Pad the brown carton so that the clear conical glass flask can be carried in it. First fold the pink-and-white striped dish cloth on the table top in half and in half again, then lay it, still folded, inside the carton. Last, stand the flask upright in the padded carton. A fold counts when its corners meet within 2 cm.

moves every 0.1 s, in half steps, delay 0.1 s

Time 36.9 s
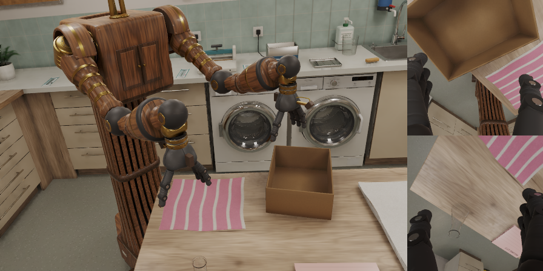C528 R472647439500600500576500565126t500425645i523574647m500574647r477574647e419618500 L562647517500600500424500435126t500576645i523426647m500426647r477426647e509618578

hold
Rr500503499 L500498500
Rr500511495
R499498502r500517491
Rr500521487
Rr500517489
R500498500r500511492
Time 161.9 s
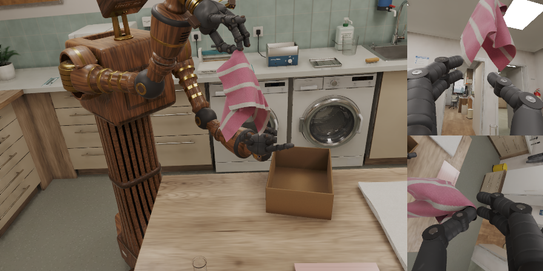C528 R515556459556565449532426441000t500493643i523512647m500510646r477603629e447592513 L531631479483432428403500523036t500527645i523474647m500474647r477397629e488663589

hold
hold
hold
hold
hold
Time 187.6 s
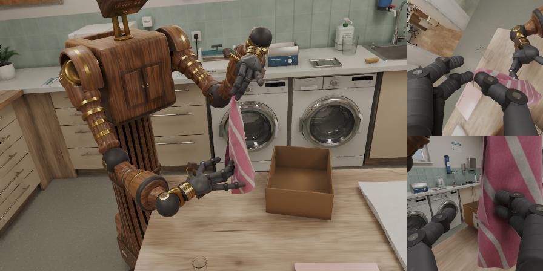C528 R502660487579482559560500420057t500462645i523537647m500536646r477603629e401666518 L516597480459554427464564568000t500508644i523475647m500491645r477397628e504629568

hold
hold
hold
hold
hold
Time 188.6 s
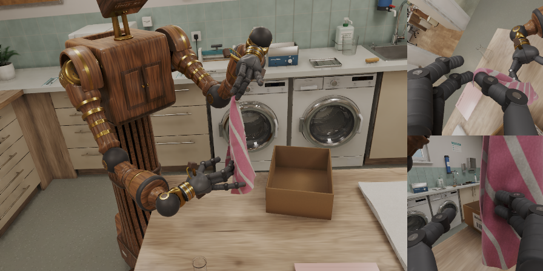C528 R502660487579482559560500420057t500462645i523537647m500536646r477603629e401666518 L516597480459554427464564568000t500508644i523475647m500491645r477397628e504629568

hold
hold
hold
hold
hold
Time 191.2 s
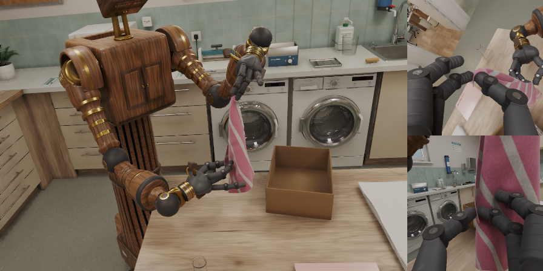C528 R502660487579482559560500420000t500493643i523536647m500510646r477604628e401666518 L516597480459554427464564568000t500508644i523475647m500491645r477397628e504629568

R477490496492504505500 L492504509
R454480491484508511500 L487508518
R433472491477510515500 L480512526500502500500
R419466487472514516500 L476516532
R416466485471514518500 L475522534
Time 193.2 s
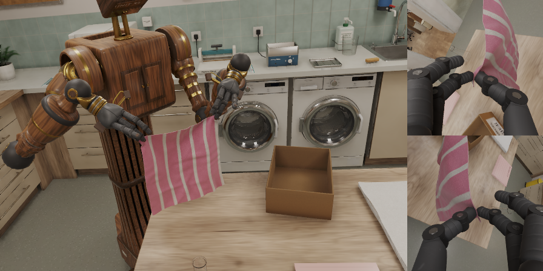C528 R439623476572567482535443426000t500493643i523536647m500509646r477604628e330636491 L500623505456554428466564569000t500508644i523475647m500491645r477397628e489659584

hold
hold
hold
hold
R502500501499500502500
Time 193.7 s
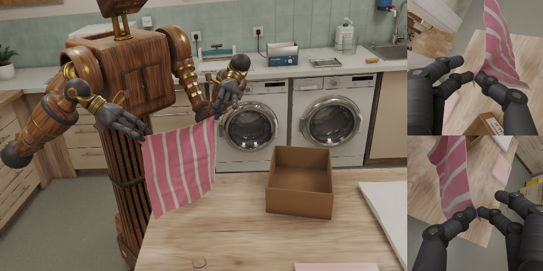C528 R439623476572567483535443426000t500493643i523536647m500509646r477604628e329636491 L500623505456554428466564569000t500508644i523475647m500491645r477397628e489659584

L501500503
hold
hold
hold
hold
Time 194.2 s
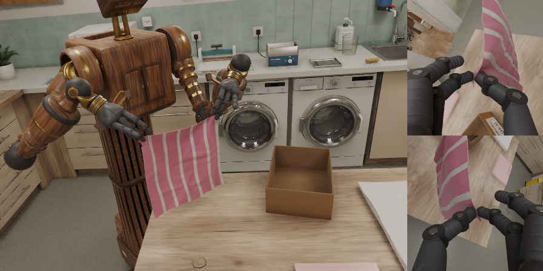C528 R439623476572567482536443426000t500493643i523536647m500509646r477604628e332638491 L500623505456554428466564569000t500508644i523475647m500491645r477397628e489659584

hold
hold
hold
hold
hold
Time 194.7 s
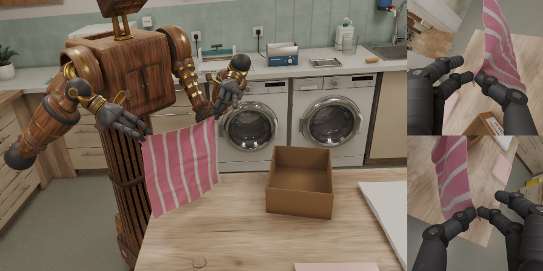C528 R439623476572567482536443426000t500493643i523536647m500509646r477604628e332638491 L500623505456554428466564569000t500508644i523475647m500491645r477397628e489659584

hold
hold
hold
hold
hold
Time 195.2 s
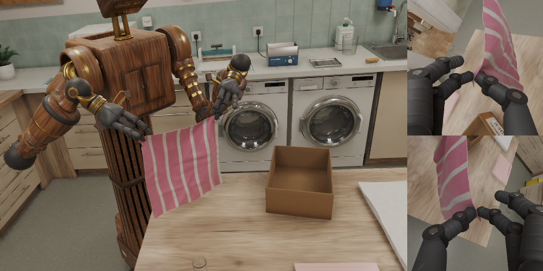C528 R439623476572567482536443426000t500493643i523536647m500509646r477604628e332638491 L500623505456554428466564569000t500508644i523475647m500491645r477397628e489659584

hold
hold
hold
hold
hold
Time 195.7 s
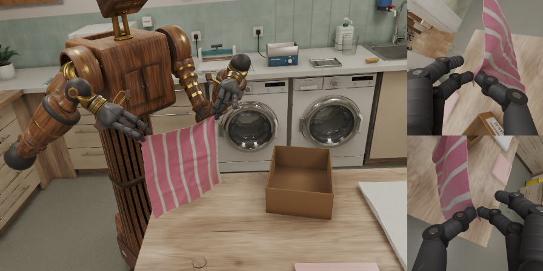C528 R439623476572567482536443426000t500493643i523536647m500509646r477604628e332638491 L500623505456554428466564569000t500508644i523475647m500491645r477397628e489659584

hold
hold
hold
hold
R507518488 L505518487504500500500
R514538473 L512538472510500503500
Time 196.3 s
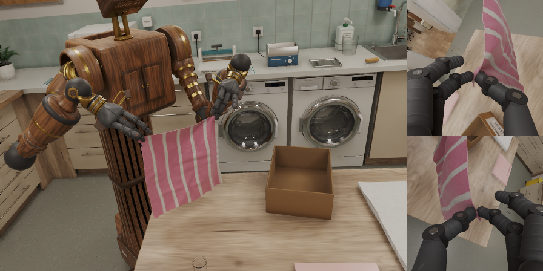C528 R440624475572567482536443426000t500493643i523536647m500509646r477604628e333640492 L500625504456555429466563570000t500508644i523475647m500491645r477397628e489659584

R518546462 L518546462511498502500
R522546455 L522544455511498502500
R524540451 L524540451507498500500
R526534448 L526534448502496497500
R527532446 L527530446500496496500
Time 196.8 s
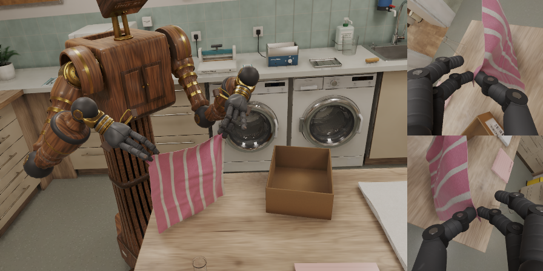C528 R446636462572567483536443426000t500493643i523536647m500509646r477604628e344653497 L506637491457560433465557574000t500508644i523475647m500491645r477397628e488656580

R528530445 L528530445502496497500
R527532442 L529530443502496497500
R527534442 L528534445
R527536446 L528536445499498497500
R527538446 L527538446
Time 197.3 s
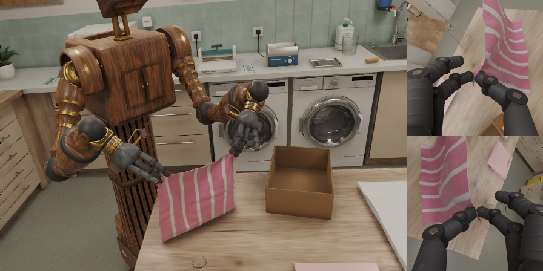C528 R453645448572567483536443426000t500493643i523536647m500509646r477604628e357658499 L513645477459562433465556575000t500508644i523475647m500491645r477397628e491651576

R524544447 L526542448
R522546450 L525548450
R522552455 L524552456
R519556460 L521556461
R516560465 L519560465
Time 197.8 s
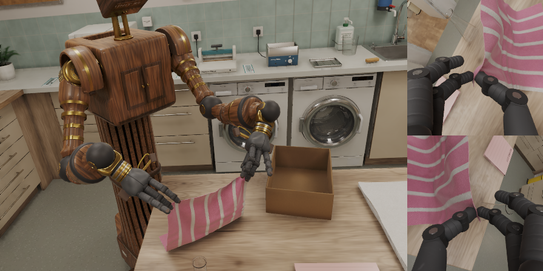C528 R461660433572567483536443426000t500493643i523536647m500509646r477604628e369660500 L520661461459562433465557574000t500508644i523475647m500491645r477397628e497641570

R514562469 L517562468
R511552477 L514552476
R507536483 L510536483
R504518493 L505518491
hold
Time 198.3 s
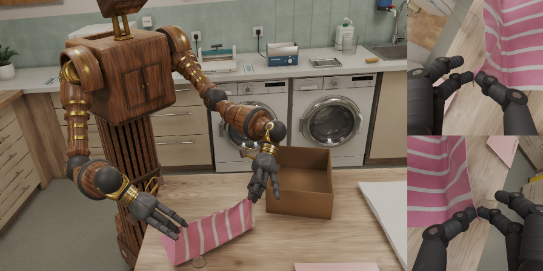C528 R464673426572567483536443426000t500493643i523536647m500509646r477604628e373662502 L524673455459562433465557574000t500508644i523475647m500491645r477397628e501631566

hold
L499498502
hold
hold
R498498499
R498498499
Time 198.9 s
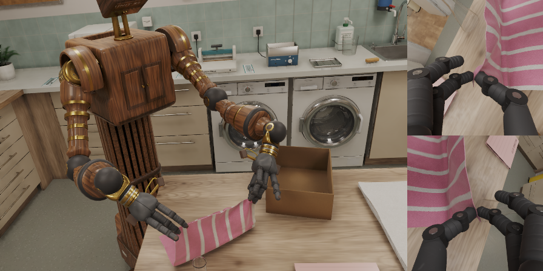C528 R463673427572567482536443426000t500493643i523536647m500509646r477604628e373662502 L524673455460562433464557574000t500508644i523475647m500491645r477397628e501632566

hold
hold
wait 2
R491508520 L491508520498502503500
R481516540 L481516540497504505500
R475522550 L477524551497504505500
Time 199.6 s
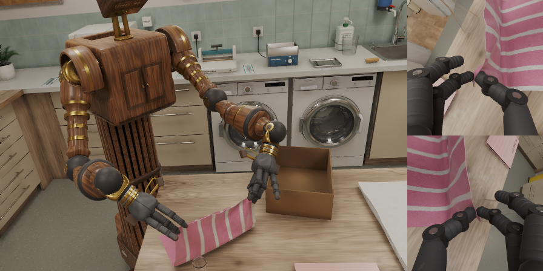C528 R462674429572568482536443426000t500493643i523536647m500509646r477604628e369664504 L522675458458561433464557574000t500508644i523475647m500491645r477397628e498639570

R473524554 L475524555
R474530552 L473532554499502502500
R475534550 L475534550
R479536548 L477536547
R481538544 L479538543
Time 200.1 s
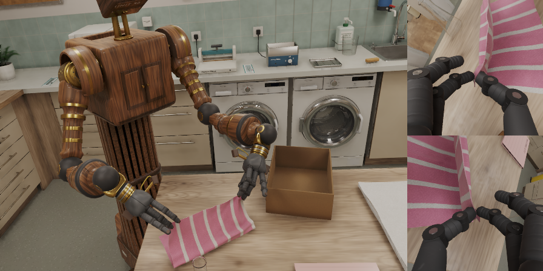C528 R455682443572567482536443426000t500493643i523536647m500509646r477604628e357670515 L515682472456559433465558574000t500508644i523475647m500491645r477397628e490657582

R481540540 L481540540
R480540537 L482540538
R482540534 L482540534
R485540529 L485540529
R487538525 L489538523
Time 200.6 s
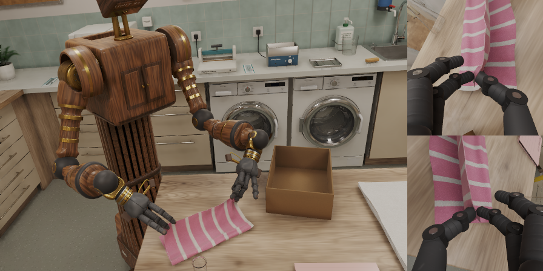C528 R450694454572567482536443426000t500493643i523536647m500509646r477604628e349673525 L510694483456559433465557574000t500508644i523475647m500491645r477397628e483666591

R490536522 L490536522
R493532517 L492532518
R495526513 L492526514
R495514509 L496514507
R498504503
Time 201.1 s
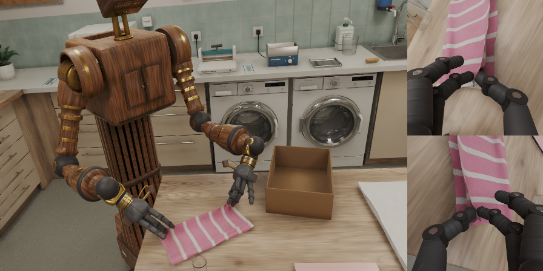C528 R448702459572567482536443426000t500493643i523536647m500509646r477604628e347674530 L508702488456559433465557574000t500508644i523475647m500491645r477397628e481669595

R500500500
L500500500
Rt500486502i500483500m500511501r500499501 Lt500512501i500507500m500491501r500501501
R499498502t500482502m500513501 L499498502t500516501i500506500m500487501
Rt500482502m500513501 Lt500517501m500487502
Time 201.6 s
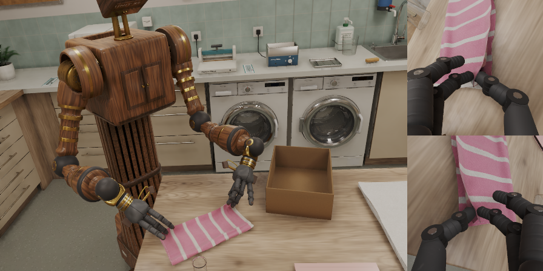C528 R448703459572567482536443426006t500489644i523529647m500512646r477603628e346674530 L508703488456559433465557574005t500512644i523478647m500488646r477397629e481669595

R498496503t500493500m500505500 L499496502t500508500m500494501
Rt500499500m500499500 L498496503t500501500m500499500
R499496502t500502500 Lm500502500
R497496505t500502500 L500496504
R488496512 L503494515499500502500
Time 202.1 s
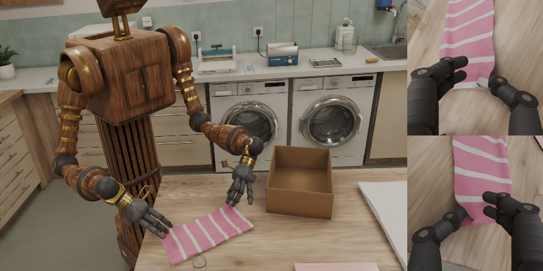C528 R447702459572567482536443426023t500478645i523519647m500519647r477603629e346674530 L508702489456559433465557574024t500522645i523481646m500480647r477397629e481669595

R478492517 L504494528497500501500
R473478519 L507484535496500500500
R474462520 L510470534495500501500
R487442513500496500500 L515454525495500501500
R501434505498490503500 L520442521
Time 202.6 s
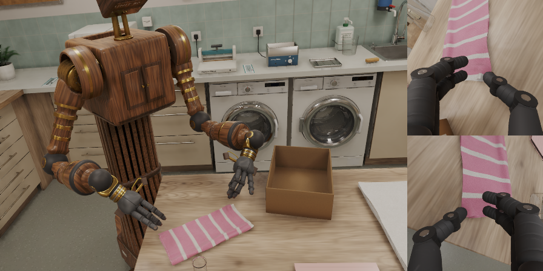C528 R442693464572567483536443427022t500479645i523519647m500519647r477603629e335670528 L510695497455556430464560571022t500521645i523481646m500481647r477397629e482673603

R520454498496478511500 L526436527506500501500
R535482495493468519500 L529436538515498502500
R547494495491462523500 L533442547524496503500
R550498494492458525500 L536448556530496504500
R550500494492456525500 L537450559531496502500
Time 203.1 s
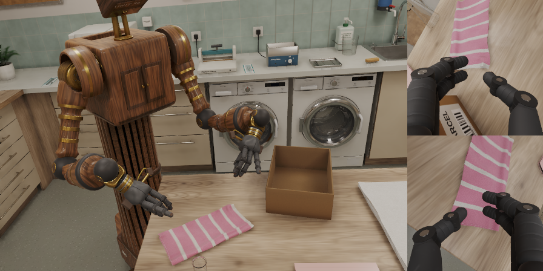C528 R450688464564577497562446443022t500479645i523519647m500519647r477603629e350672522 L518680507456565437461549578022t500521645i523481646m500481647r477397629e489671604

R550500494490456524500 L535450558531496502500
R550500494490458524500 L533454554528496503500
R550500494492458525500 L530460548524496503500
R551500496490458524500 L522472534514498504500
R551500496490458524500 L513482522
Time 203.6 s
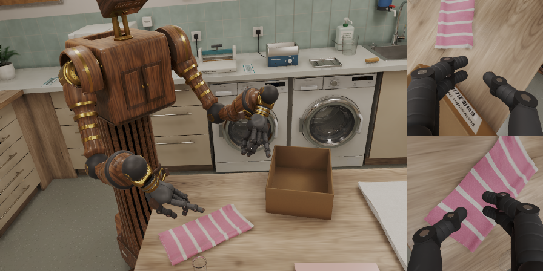C528 R463688462542590513590461480022t500479645i523519647m500519647r477603629e385670516 L527668522457577453457528586022t500521645i523481646m500481647r477397629e502665605

R549500496489458526500 L507490511
R549500496487458525500 L501496503500500500500
R550500497489458523500
R549500496489460523500
R543500498490464522500
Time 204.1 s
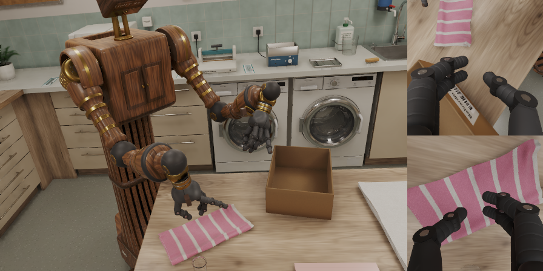C528 R478689461510598514596486526022t500479645i523519647m500519647r477603629e416654514 L528667523457578454457527586022t500521645i523481646m500481647r477397629e504664607

R536500498492470518500
R524500498495478513500 L499498502
R514500499498486508500
R506498501498494503500
hold
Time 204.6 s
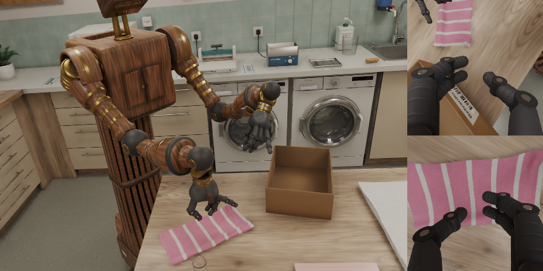C528 R484689461496599511590499544022t500479645i523519647m500519647r477603629e425646513 L528667524457578454457527586022t500521645i523481646m500481647r477397629e505664607

hold
hold
R499518497502500501500t500492500i500508500m500508500
R499534497505500503500t500484500i500516500m500517500
R501538498505500503500t500481500i500519500m500519500
